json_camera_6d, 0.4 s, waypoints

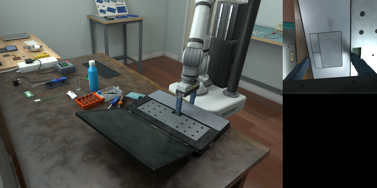R 193 52 956, -3 87 48, -69 33 -64, 96. Base. Camera 546, 2 -87 -49
{"arm": {"position": [0.193, 0.052, 0.956], "rotation": [0.724, 0.353, -0.592, -0.689, 0.333, -0.644], "gripper": 0.096}, "base": [0.000, 0.000, 0.000]}

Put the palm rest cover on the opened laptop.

{"arm": {"position": [0.192, 0.050, 0.954], "rotation": [0.720, 0.354, -0.597, -0.693, 0.326, -0.643], "gripper": 0.086}, "base": [0.000, 0.000, 0.000]}
